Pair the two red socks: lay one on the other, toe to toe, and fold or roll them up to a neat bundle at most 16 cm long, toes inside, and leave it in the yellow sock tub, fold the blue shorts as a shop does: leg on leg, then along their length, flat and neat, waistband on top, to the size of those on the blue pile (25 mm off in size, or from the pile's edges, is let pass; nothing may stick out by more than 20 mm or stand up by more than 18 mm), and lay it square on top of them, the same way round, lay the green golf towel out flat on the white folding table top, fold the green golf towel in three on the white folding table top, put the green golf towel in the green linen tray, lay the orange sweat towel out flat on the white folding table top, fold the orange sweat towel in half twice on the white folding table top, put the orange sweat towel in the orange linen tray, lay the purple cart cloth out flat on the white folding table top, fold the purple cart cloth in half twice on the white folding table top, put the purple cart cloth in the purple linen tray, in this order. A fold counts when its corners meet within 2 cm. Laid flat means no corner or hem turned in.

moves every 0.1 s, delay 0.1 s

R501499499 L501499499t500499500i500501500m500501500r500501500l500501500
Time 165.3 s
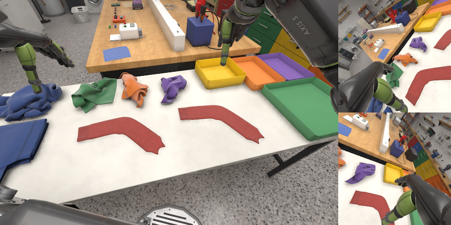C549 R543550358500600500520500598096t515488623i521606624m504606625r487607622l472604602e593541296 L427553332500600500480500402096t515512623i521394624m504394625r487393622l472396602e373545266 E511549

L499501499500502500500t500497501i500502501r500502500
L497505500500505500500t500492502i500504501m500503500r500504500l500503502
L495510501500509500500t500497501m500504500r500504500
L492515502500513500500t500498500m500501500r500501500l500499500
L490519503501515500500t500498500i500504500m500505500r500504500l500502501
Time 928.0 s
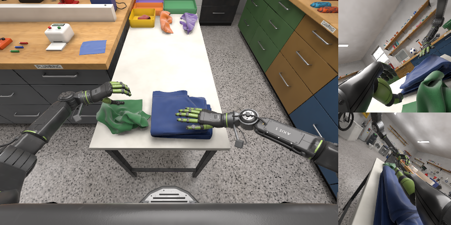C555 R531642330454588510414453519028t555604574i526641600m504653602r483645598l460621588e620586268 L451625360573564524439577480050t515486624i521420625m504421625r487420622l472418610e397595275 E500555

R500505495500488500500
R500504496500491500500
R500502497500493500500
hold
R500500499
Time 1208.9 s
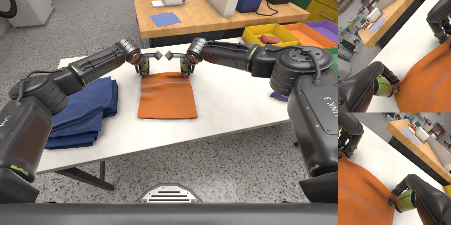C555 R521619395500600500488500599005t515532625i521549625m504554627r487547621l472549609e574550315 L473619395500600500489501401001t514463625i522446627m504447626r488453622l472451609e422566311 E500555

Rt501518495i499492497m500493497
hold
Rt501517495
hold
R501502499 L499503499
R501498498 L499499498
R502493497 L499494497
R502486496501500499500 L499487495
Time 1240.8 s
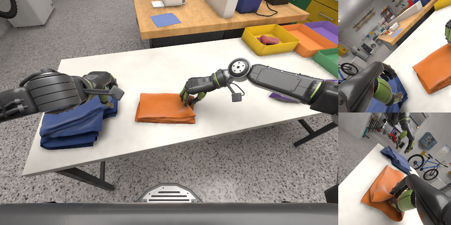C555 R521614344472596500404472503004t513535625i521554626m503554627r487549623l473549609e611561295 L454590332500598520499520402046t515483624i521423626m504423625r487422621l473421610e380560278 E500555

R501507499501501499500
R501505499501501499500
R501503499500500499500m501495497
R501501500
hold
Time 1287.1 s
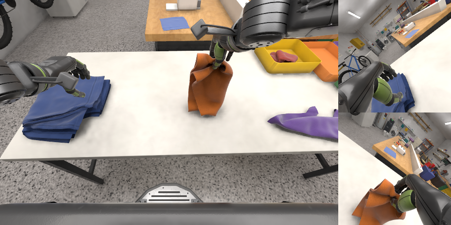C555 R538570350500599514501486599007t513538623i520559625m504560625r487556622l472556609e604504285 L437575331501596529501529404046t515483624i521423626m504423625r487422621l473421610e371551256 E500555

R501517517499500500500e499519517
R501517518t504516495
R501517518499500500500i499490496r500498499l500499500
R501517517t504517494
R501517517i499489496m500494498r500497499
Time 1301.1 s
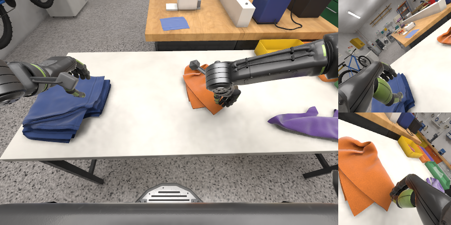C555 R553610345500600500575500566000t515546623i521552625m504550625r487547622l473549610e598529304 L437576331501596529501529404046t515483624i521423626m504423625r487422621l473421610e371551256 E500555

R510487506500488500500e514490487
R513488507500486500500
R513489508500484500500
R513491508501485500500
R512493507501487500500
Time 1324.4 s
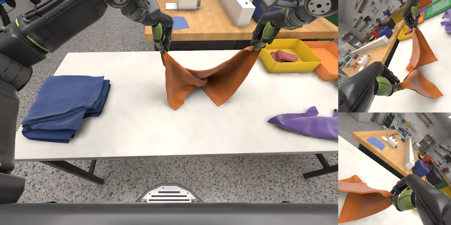C555 R577567369500599510501490599002t517541623i521558625m504557625r487552621l472554609e622523276 L498566366507600506429509430000t518463626i522447626m505449626r487453622l472451609e414544310 E500555

R500485496502500500500 L491485498501504499500
R500481495502500500500 L488481498502506498500
R500478494502500500500 L487479497502507498500
R500477494503500500500e500493494 L487478497501507498500
R500477494503499500500 L487477497501507498500e494493496
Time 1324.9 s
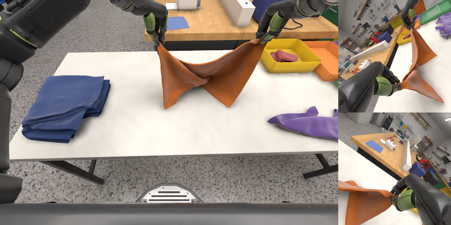C555 R578559367500599513501487599002t517541623i521558626m504557625r487552621l472554609e623522274 L493558365510599508423513437000t518463626i522447626m505450626r487453622l472451609e411542308 E500555

R501477495502499500500 L487477497502507498500e494493496
R502477495502500500500 L487477497502507498500e496494497
R501477495503500499500 L486478497501507497500e496496497
R501477494503500500500 L487477497501507497500
R501477494503500500500m500496498 L487477497502508498500
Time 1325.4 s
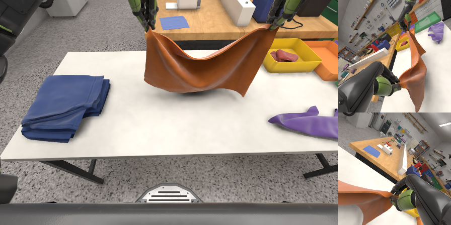C555 R579546365500598518500482598002t517541623i521559626m504557625r487552621l472554609e623519271 L487546364515598509416517448000t518463626i522447626m505450626r487453622l472451609e408539306 E500555

R501477494503500500500 L488478497501508498500
R501477494502500500500 L488478497501507497500
R501479495502500500500 L489480497501506498500
R500483496502500500500 L490484498501505498500
R500488497 L493488498501504499500
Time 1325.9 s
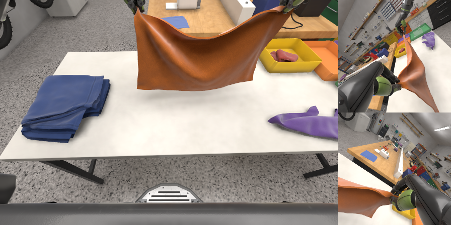C555 R580534363500597523500477597002t517541623i521559626m504557625r487552621l472554609e623517269 L481534363520597509411522461000t518463626i522447626m505450625r487453622l472451609e408536306 E500555

R500491498501500500500 L495492499500502499500
L498495498500501499500
R499497498
hold
R499498499 L499499499
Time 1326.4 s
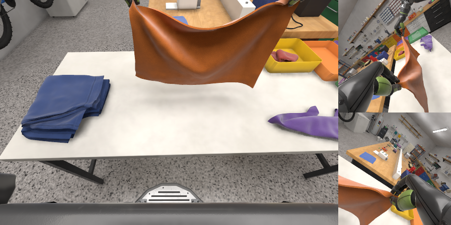C555 R580531362500597524500476597002t517541623i521559626m504557625r487552621l472554609e623516268 L479531363523597509410524464000t518463626i522447626m505450625r487453622l472451609e408535306 E500555

hold
hold
hold
hold
hold
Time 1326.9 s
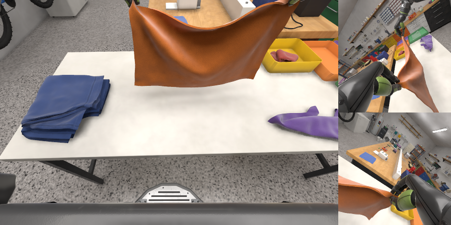C555 R580531362500597524500476597002t517541623i521559626m504557625r487552621l472554609e623516268 L479531363523597509410524464000t518463626i522447626m505450625r487453622l472451609e408535306 E500555

hold
hold
hold
hold
hold
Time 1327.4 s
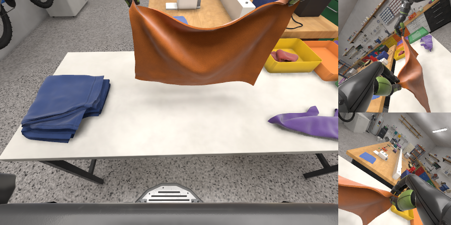C555 R580531362500597524500476597002t517541623i521559626m504557625r487552621l472554609e623516268 L479531363523597509410524464000t518463626i522447626m505450625r487453622l472451609e408535306 E500555

hold
hold
hold
hold
hold
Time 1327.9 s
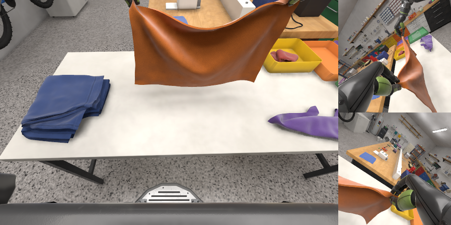C555 R580531362500597524500476597002t517541623i521559626m504557625r487552621l472554609e623516268 L479531363523597509410524464000t518463626i522447626m505450625r487453622l472451609e408535306 E500555

hold
hold
hold
hold
hold
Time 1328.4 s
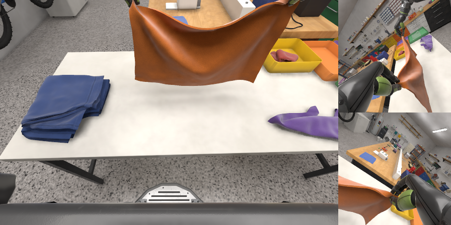C555 R580531362500597524500476597002t517541623i521559626m504557625r487552621l472554609e623516268 L479531363523597509410524464000t518463626i522447626m505450625r487453622l472451609e408535306 E500555

hold
hold
hold
hold
hold
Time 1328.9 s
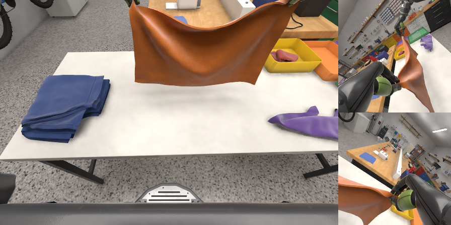C555 R580531362500597524500476597002t517541623i521559626m504557625r487552621l472554609e623516268 L479531363523597509410524464000t518463626i522447626m505450625r487453622l472451609e408535306 E500555

hold
hold
hold
hold
hold
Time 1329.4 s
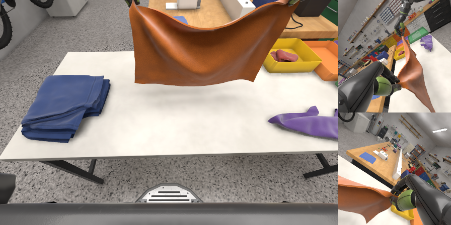C555 R580531362500597524500476597002t517541623i521559626m504557625r487552621l472554609e623516268 L479531363523597509410524464000t518463626i522447626m505450625r487453622l472451609e408535306 E500555

hold
hold
hold
hold
hold
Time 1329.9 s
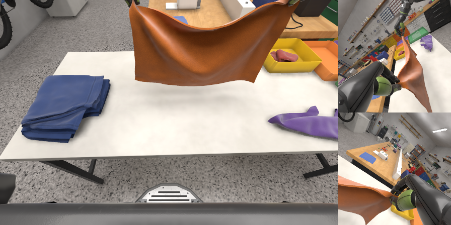C555 R580531362500597524500476597002t517541623i521559626m504557625r487552621l472554609e623516268 L479531363523597509410524464000t518463626i522447626m505450625r487453622l472451609e408535306 E500555

hold
hold
hold
hold
hold
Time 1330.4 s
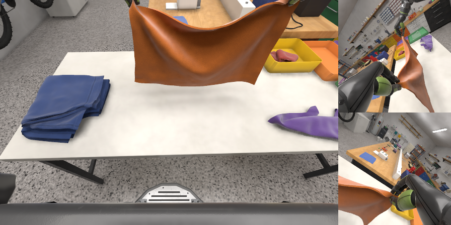C555 R580531362500597524500476597002t517541623i521559626m504557625r487552621l472554609e623516268 L479531363523597509410524464000t518463626i522447626m505450625r487453622l472451609e408535306 E500555

hold
hold
hold
hold
hold
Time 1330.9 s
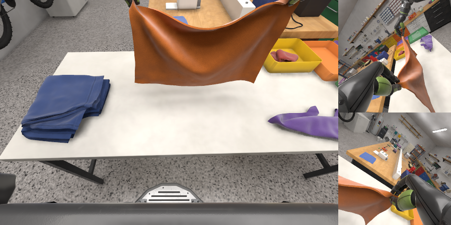C555 R580531362500597524500476597002t517541623i521559626m504557625r487552621l472554609e623516268 L479531363523597509410524464000t518463626i522447626m505450625r487453622l472451609e408535306 E500555

hold
hold
hold
hold
hold
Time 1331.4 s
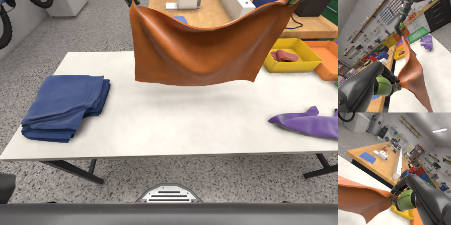C555 R580531362500597524500476597002t517541623i521559626m504557625r487552621l472554609e623516268 L479531363523597509410524464000t518463626i522447626m505450625r487453622l472451609e408535306 E500555

hold
hold
hold
hold
hold
